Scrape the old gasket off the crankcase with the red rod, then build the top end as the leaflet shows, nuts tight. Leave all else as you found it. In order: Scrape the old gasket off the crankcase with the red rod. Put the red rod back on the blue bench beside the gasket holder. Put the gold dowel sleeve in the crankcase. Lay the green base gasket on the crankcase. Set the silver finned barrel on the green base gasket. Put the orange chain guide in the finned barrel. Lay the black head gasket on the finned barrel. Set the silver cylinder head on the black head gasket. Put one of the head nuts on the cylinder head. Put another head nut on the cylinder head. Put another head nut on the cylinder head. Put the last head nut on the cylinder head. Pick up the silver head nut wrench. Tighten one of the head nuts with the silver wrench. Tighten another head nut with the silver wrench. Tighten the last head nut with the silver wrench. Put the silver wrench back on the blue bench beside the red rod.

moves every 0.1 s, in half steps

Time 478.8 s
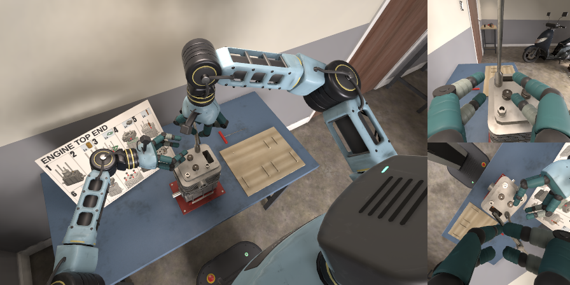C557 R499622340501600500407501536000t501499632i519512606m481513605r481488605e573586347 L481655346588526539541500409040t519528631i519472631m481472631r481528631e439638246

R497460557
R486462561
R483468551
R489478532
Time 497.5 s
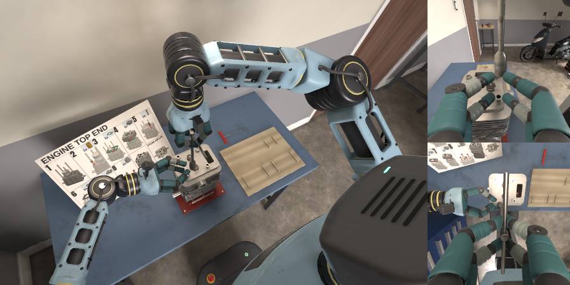C557 R491614327499600500587501550000t519503626i519509632m481508632r481503625e566575337 L485656327588526539541500409011t519514631i519487631m481487631r481514631e437637227

R493526496
R491526496500498500500
R491528494
R489526493
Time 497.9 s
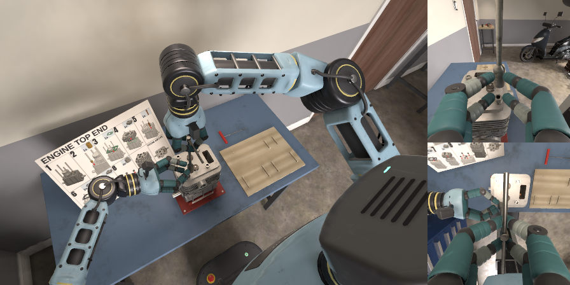C557 R489619327499600500586501551000t519503626i519509632m481508632r481503625e565577337 L485656327588526539541500409011t519514631i519487631m481487631r481514631e437637227

R490524491
R487518493
R486512492
R486510490
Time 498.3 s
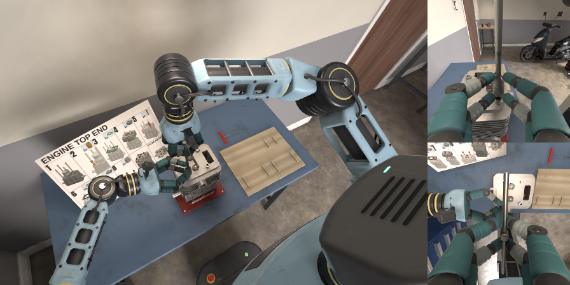C557 R487622325499600500586501551000t519503626i519509632m481508632r481503625e562579337 L485656327588526539541500409011t519514631i519487631m481487631r481514631e437637227

R486508490
R492508492
R495508495
R501510496
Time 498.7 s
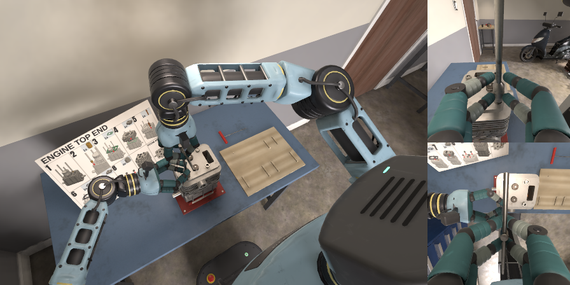C557 R485623324499600500586501551000t519503626i519509632m481508632r481503625e560580335 L485656327588526539541500409011t519514631i519487631m481487631r481514631e437637227

R504510499
Rt499528474
R504504499
hold
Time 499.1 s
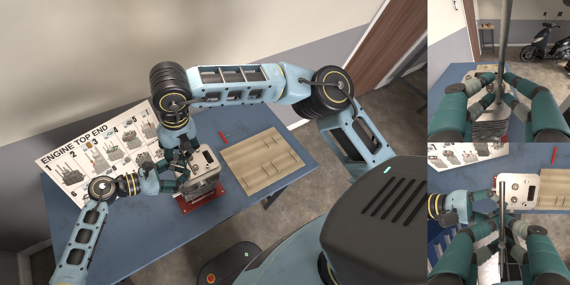C557 R485625324499600500586501551000t519503626i519509632m481508632r481503625e560580336 L485656327588526539541500409011t519514631i519487631m481487631r481514631e437637227

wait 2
R504500499 L504500499
L507500498
R504500499
hold
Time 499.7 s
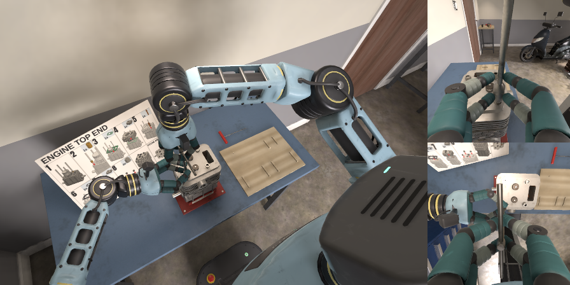C557 R485625324499600500586501551000t518503626i519509632m481508632r481503625e560580336 L486656326588526539541500409011t519514631i519487631m481486631r481514631e437637227

L504498501
hold
L506498502
hold
L507498498
hold
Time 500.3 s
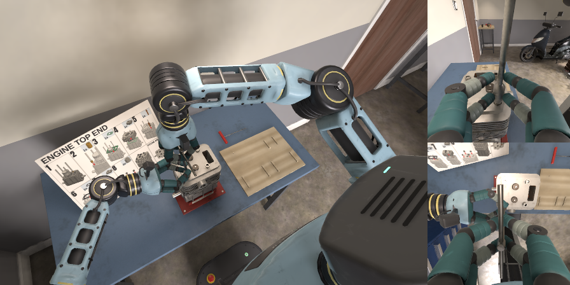C557 R485625324499600500586501551000t518503626i519509632m481508632r481503625e560580336 L486656327588526539541500409011t519514631i519487631m481486631r481514631e437637227

L505496495r500499500
Lm500501499
L504496499
L503498503m500502499
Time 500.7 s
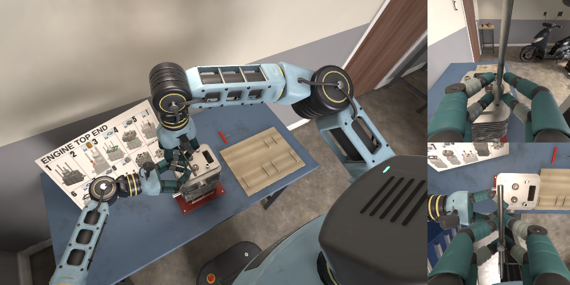C557 R485625324499600500586501551000t518503626i519509632m481508632r481503625e561580336 L486655326588526539541500409011t519514631i519487631m481485631r481513631e437637227

hold
Lm500502499
L504500499
Rt500529474 L507498496m500502500
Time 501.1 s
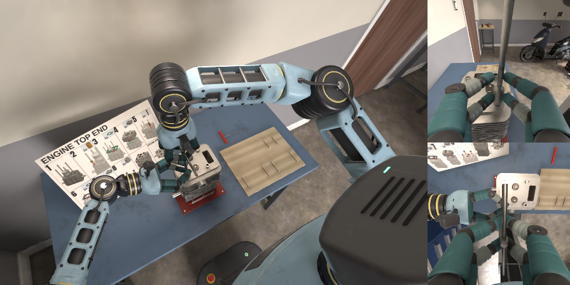C557 R485625324499600500586501551000t518503626i519509632m481508632r481503625e560580336 L486655327588526539541500409011t519514631i519487631m481486631r481514631e437637227

Lm500502500
L505498497
L504498501
hold
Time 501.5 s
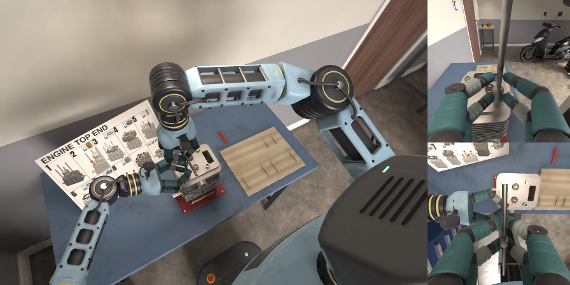C557 R485625324499600500586501551000t519504626i519509632m481508632r481503625e561580336 L486655327588526539541500409011t519514631i519487631m481486631r481513631e437637227

L505498503
L508500502
L508498500m500503500
L509498496
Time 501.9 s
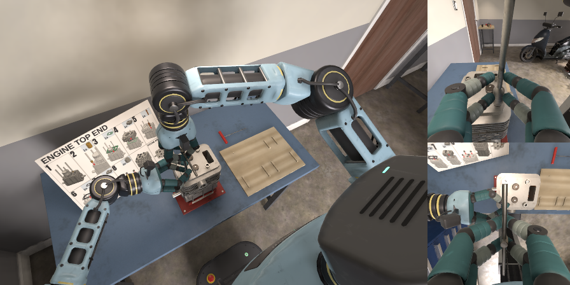C557 R484625324499600500586501551000t519504626i519509632m481508632r481503625e561580336 L486655327588526539541500409011t519514631i519487631m481486631r481514631e437638227

hold
Lm500503499
L509500498
hold
L506500500
L506500500m500504499
Lm500505499
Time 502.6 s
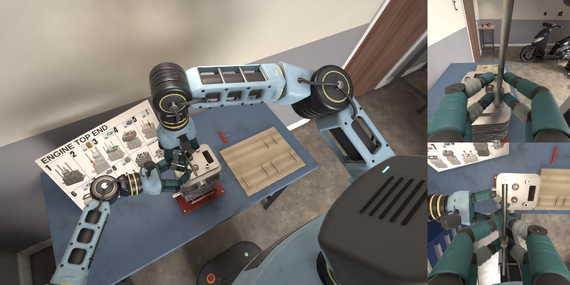C557 R485625324499600500586501551000t519504626i519509632m481508632r481503625e561580336 L487655327588526539541500409011t519514631i519487631m481486631r481514631e437638227

Lm500505498
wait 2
R508498500
R512500501
R515502504 Lm500505499
R515506504
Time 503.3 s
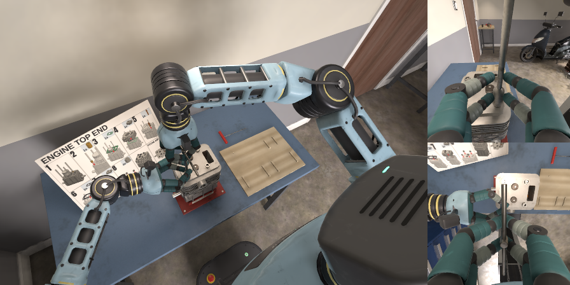C557 R485625325499600500586501551000t519504626i519509632m481508632r481503625e562580337 L487655327588526539541500409011t519514631i519487631m481486631r481514631e437638227

R514508504 Lr500498499
R510510503 L503500497t500505500i500495500m500501498r500503499
L490498491m500500498r500504499
R506504500 L473496483t500505500i500494500m500498499r500506500
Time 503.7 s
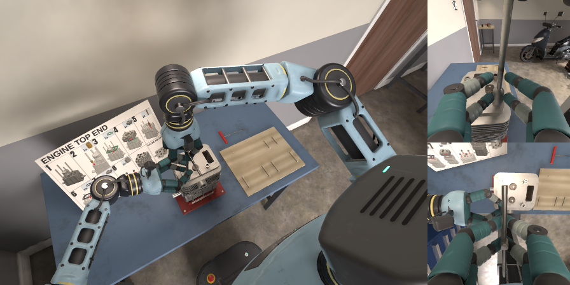C557 R487627325499600500586501551000t519504626i519509632m481508632r481503625e563581338 L486656327588526539541500409017t519517631i519484631m481485631r481516631e437638227

L459494477t500507500i500493500m500493499r500508500e503504482
L449492474i500494500m500491501e506512483
L450494477t500508500i500491500m500488501r500509500e508518486
L456496478e509518488
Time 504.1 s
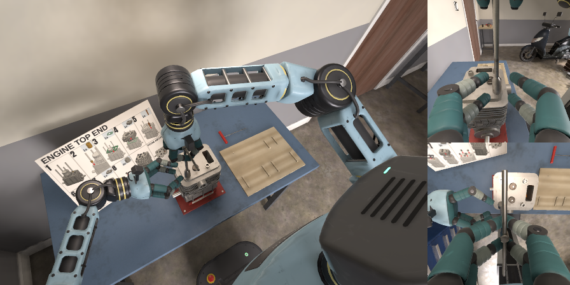C557 R487627325499600500586501551000t519504626i519509632m481508632r481503625e563581338 L479655323588526540541500409031t519524631i519477631m481478630r481524631e437638223

L471498484
hold
L497500497
hold
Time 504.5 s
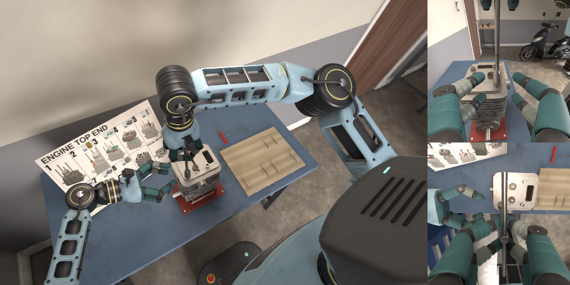C557 R487627325499600500586501551000t519504626i519509632m481508632r481503625e563581338 L475655321588526539541500409039t519528631i519472631m481472631r481528631e438640222

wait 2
Rt500524479i500453449m500453449r500534464
Rt500505495i500470477m500471477r500515488
Rt500479505i500504497m500505497r500483504
Rt500469505i500519499m500519499r500470506
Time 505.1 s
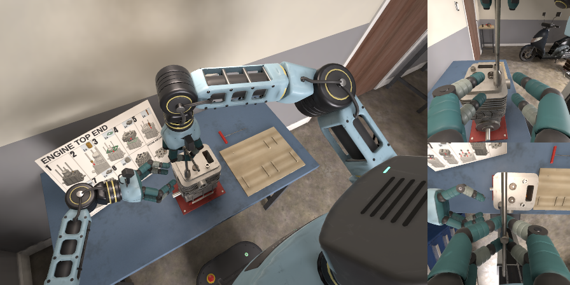C557 R487627325499600500586501551000t519500625i519509631m481509631r481502624e563581338 L474655321588526539541500409040t519528631i519472631m481472631r481528631e438640222

Rt500472506
Rr500479504
hold
hold
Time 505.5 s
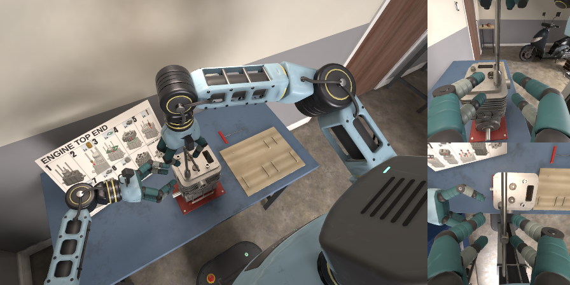C557 R487627325499600500586501551038t519473631i519527631m481527631r481474631e563581338 L474655321588526539541500409040t519528631i519472631m481472631r481528631e438640222

R504482501
R507454504
R509432506
R509424506
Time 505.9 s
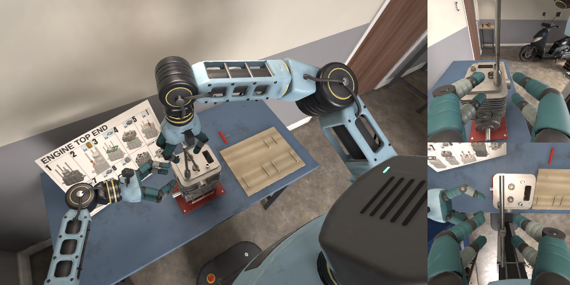C557 R487622326499600500586501551039t519472631i519528631m481528631r481472631e563579337 L474655321588526539541500409040t519528631i519472631m481472631r481528631e438640222

R507436504
R506460502
hold
hold
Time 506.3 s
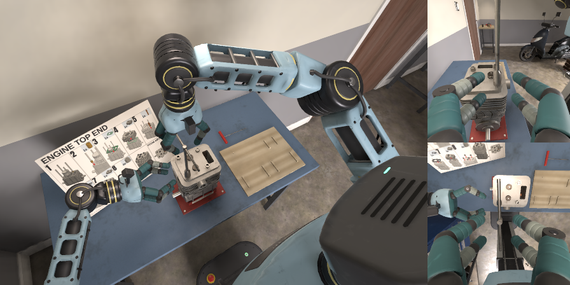C557 R488613327499600500586501551040t519472631i519528631m481528631r481472631e562577335 L474655321588526539541500409040t519528631i519472631m481472631r481528631e438640222

hold
hold
Rt500503501i500499501m500500501r500500501
Rt500518503i500495504m500496504r500504504
Rt500538500i500489508m500489508r500511508
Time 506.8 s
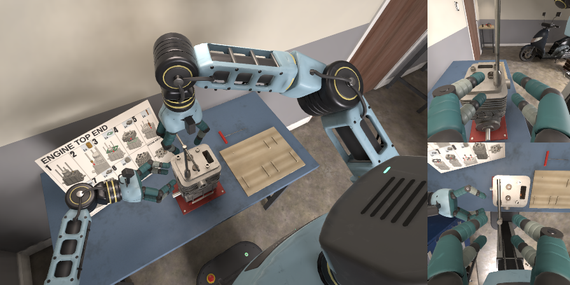C557 R488613327499600500586501551029t519481634i519526633m481527633r481473633e562577335 L474655321588526539541500409040t519528631i519472631m481472631r481528631e438640222

Rt500553490i500484508m500484508r500516508
Rt500548483i500486505r500514505
Rt500532484m500490502
Rt500520488i500487499r500506500
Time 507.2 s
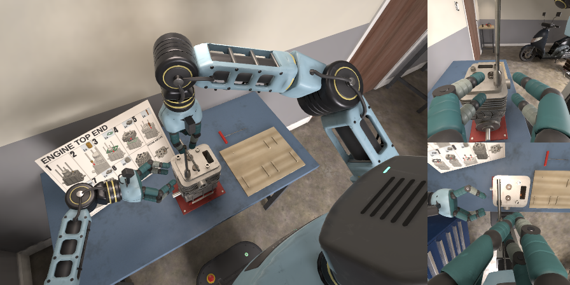C557 R488613327499600500586501551000t519518630i519528641m481514640r481487640e562577335 L474655321588526539541500409040t519528631i519472631m481472631r481528631e438640222

Rt499510494i500489499m500497499
Rt495505497i500478494m500498495r500505495
Rt489493502i500480483m500499484r500503484
Rt485484503i500482469m500502471r500498473
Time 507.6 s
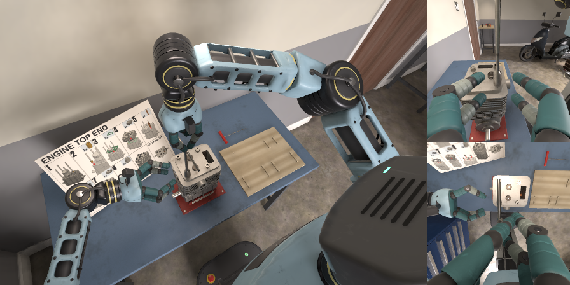C557 R488613327499600500586501551000t513516631i519524637m481509633r481493633e562577335 L474655321588526539541500409040t519528631i519472631m481472631r481528631e438640222

Rt486483503i500486469m500503472r500495470
Rt492488501i500491474m500504480r500494477
Rt496495500i500498488
Rt498498500i500502497m500504497r500498495
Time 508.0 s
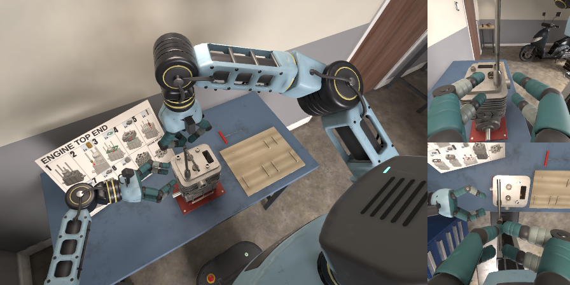C557 R488613327499600500586501551000t502502632i519512608m481512609r481488607e562577335 L474655321588526539541500409040t519528631i519472631m481472631r481528631e438640222

Ri500500497m500502497r500499498
R516502496t500499500i500500497m500500496
R536508491m500499497
R555518486
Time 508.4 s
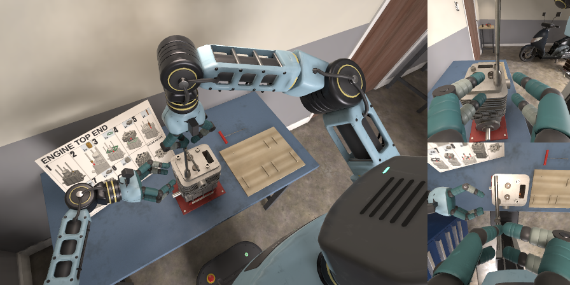C557 R490614326499600500586501551000t501501632i519512606m481513606r481487606e564576336 L474655321588526539541500409040t519528631i519472631m481472631r481528631e438640222

R567526480
R562532483
R542538488
R513536474500496500500
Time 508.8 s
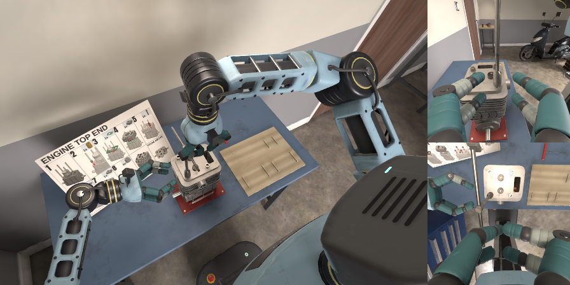C557 R499620324498600500586501551000t501501632i519512605m481513606r481487606e573577342 L475655321588526539541500409040t519528631i519472631m481472631r481528631e438640222

R481526445501490498500e470502482
R447514433500484500500e438500459
R420506442498482499500
R405502475498482499500
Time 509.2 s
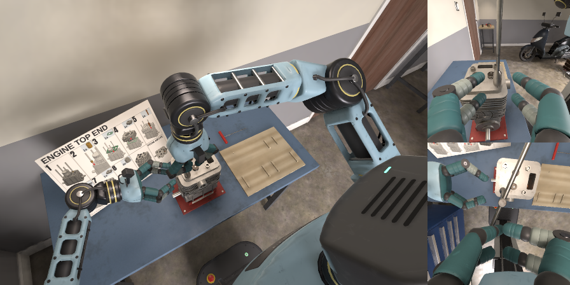C557 R490622314500600500582500558000t501501632i519512605m481513606r481487606e565577337 L474655321588526539541500409040t519528631i519472631m481472631r481528631e438640222

R402500518500482500500
R419500557499482502500t500499500
R444500589501480502500
R483498603501480502500
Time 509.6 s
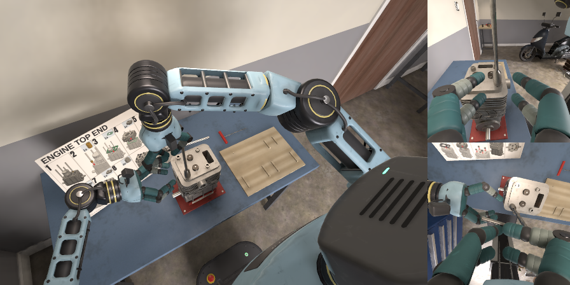C557 R476622323500600499575500566000t501500632i519512605m481513606r481487606e552582328 L474655321588526539541500409040t519528631i519472631m481472631r481528631e438640222

R526498600501480502500
R565498583501482502500
R596500558501482502500
R608502520501482502500
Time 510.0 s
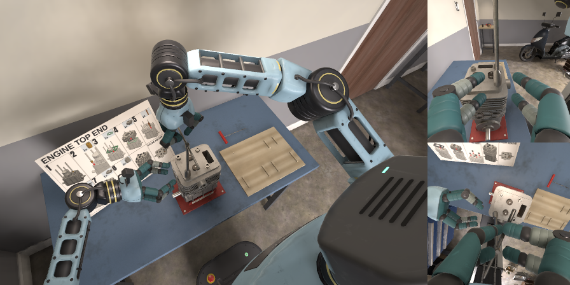C557 R486623336499600500567501574000t501500632i519512605m481513606r481487606e560582336 L474655321588526539541500409040t519528631i519472631m481472631r481528631e438640222

R609504479500480500500
R590500441501480498500
R560496412501480498500e537482510
R518494399499482498500t500501500
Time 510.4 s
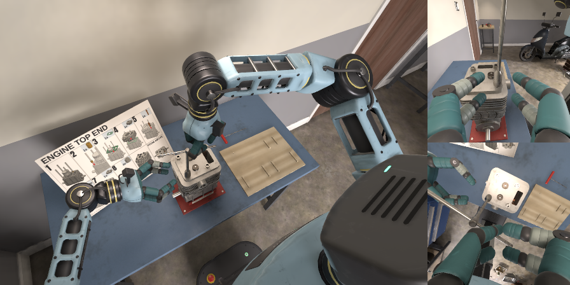C557 R499623327498600501558501581000t501500632i519512605m481513606r481487606e573580345 L475655321588526539541500409040t519528631i519472631m481472631r481528631e438640222

R479496399499482498500
R441498416499482498500
R411500444498480499500t499500500
R399500482498480499500
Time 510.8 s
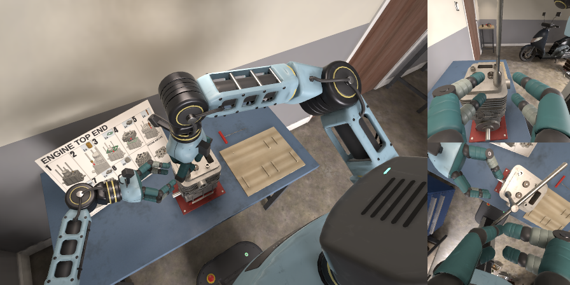C557 R489622315500600500549500587000t501501632i519512605m481513606r481487606e564579338 L474655321588526539541500409040t519528631i519472631m481472631r481528631e438640222

R403502524499480502500
R426502563499482502500
R457500592501482502500t500499500
R500498603501482502500
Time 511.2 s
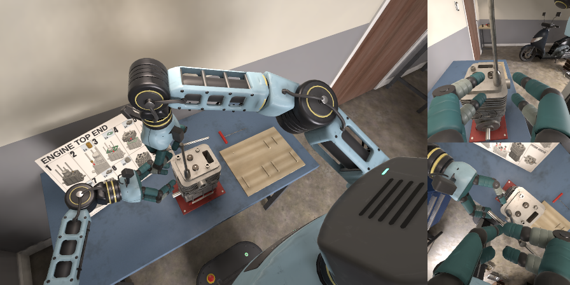C557 R477622324501600499540501592000t501500632i519512605m481513606r481487606e552584329 L474655321588526539541500409040t519528631i519472631m481472631r481528631e438640222

R540496601501480502500
R574498579501480502500
R597500548501482502500
R604500504502482501500
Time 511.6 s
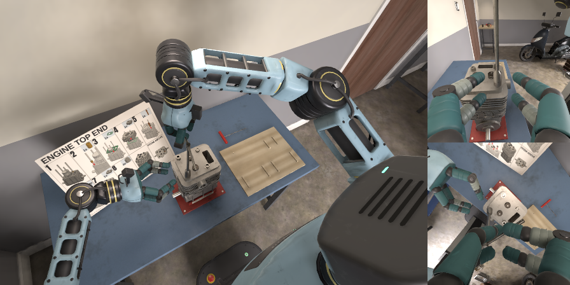C557 R488623337499600499529501596000t501500633i519512605m481513606r481487606e561584338 L474655321588526539541500409040t519528631i519472631m481472631r481528631e438640222

R600500464500482500500e586484551
R576498429500480500500t500501500
R546498404499480498500
R507498394499482498500
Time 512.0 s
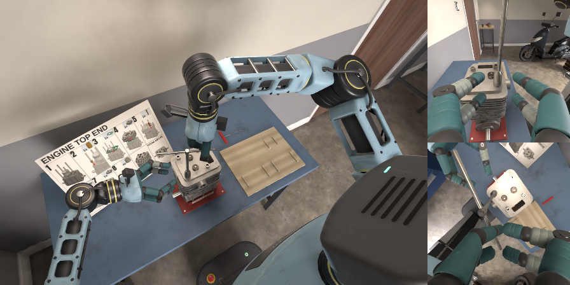C557 R499622326499600500518500598000t501501632i519512605m481513606r481487606e573581345 L475655321588526539541500409040t519528631i519472631m481472631r481528631e438640222

R467500398499482498500
R433502423499482498500
R408502455498480499500
R402502497498480501500
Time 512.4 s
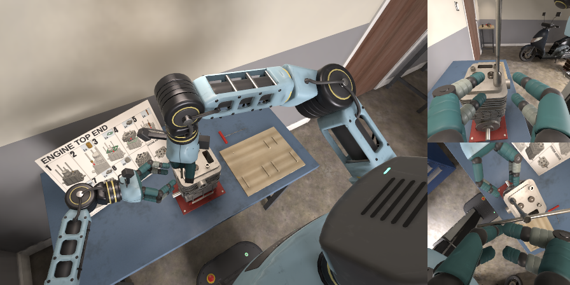C557 R488622314500600499508501600000t501501632i519512605m481513606r481487606e562581337 L474655321588526539541500409040t519528631i519472631m481472631r481528631e438640222

R408502536499480502500t500499500
R434502572499482502500
R466500599501482502500
R507500609501482502500 L504498499
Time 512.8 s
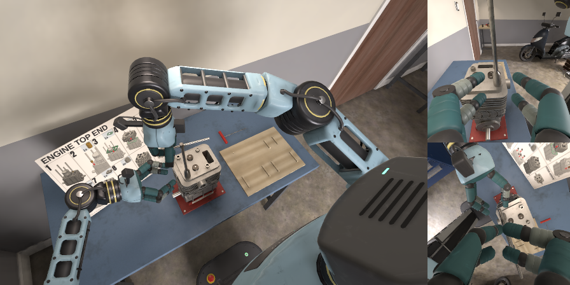C557 R477623325501600498497502600000t501500632i519512605m481513606r481487606e552585329 L474655321588526539541500409040t519528631i519472631m481472631r481528631e438640222

R547498605501482502500
R560498580501484502500
R548500548
hold
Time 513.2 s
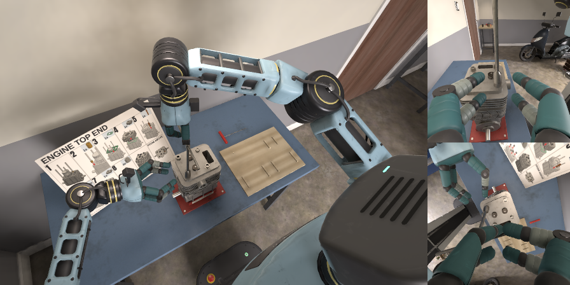C557 R484623338499600499489501599000t501500632i519512605m481513606r481487606e559585337 L475655321588526539541500409040t519528631i519472631m481472631r481528631e438640222

hold
hold
hold
hold
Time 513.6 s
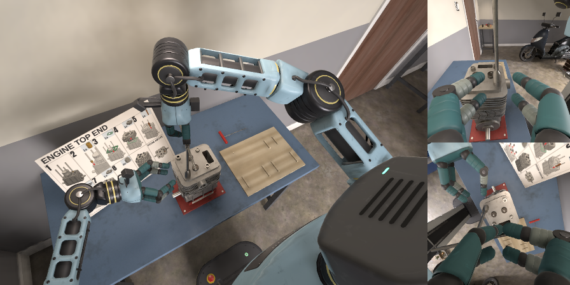C557 R484623338500600499488501599000t501500632i519512605m481513606r481487606e559585338 L474655321588526539541500409040t519528631i519472631m481472631r481528631e438640222

R547498496500494500500
R582498486500488500500
R600496464500482500500e589486554
R595496438500482500500
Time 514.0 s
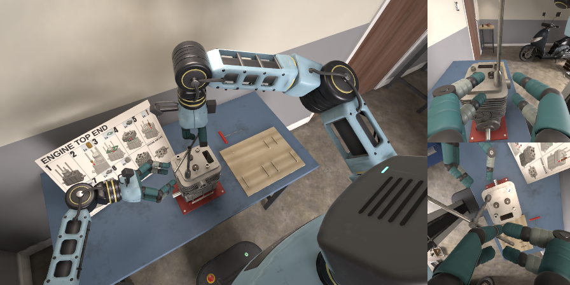C557 R495623335499600500482500598000t501500632i519512605m481513606r481487606e569584344 L474655321588526539541500409040t519528631i519472631m481472631r481528631e438640222

R561498410501482498500
R521500394499482498500
R473502396499480498500
R436504411499480498500
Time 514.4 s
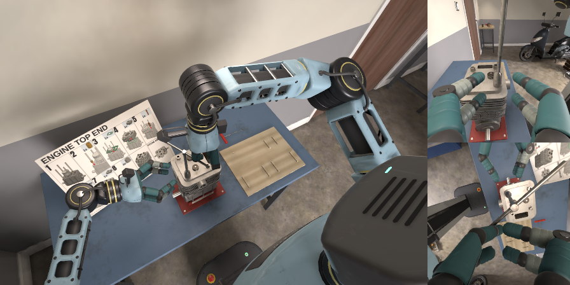C557 R498623319500600500471500596000t501501632i519512605m481513606r481487606e571582344 L475655321588526539541500409040t519528631i519472631m481472631r481528631e438640222

R411504446498480499500
R401502483498482501500
R406500527499482502500
R423498565499482502500
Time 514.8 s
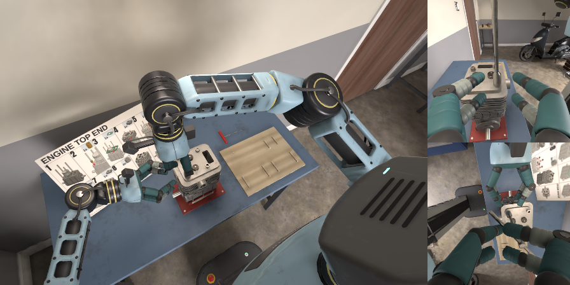C557 R482623317501600498461502592000t501500632i519512605m481513606r481487606e556584334 L474655321588526539541500409040t519528631i519472631m481472631r481528631e438640222

R458498597501480502500
R495500612501480502500
R538502607501480502500
R570502587501482502500t500501500
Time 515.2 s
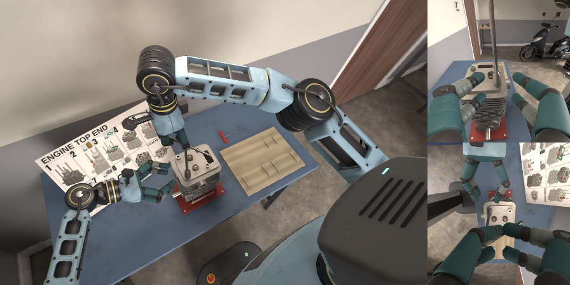C557 R480623334501600498451502587000t501500632i519512605m481513606r481487606e554586332 L474655321588526539541500409040t519528631i519472631m481472631r481528631e438640222

R598500546501482502500
R610500506502482501500e601490574
R603498461500480500500
R585496429501480498500
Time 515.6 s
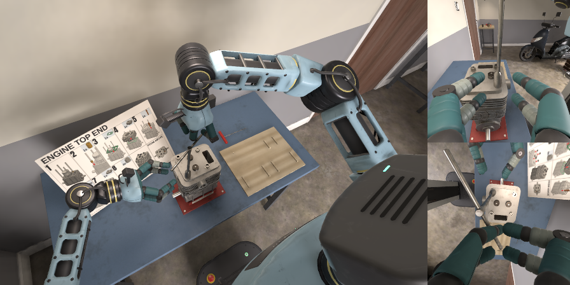C557 R496624335499600500442500581000t501501632i519512605m481513606r481487606e569585345 L475655321588526539541500409040t519528631i519472631m481472631r481528631e438640222

R550496403499480498500
R513500396499482498500
R472500402499482498500
R440500420498482499500t500499500
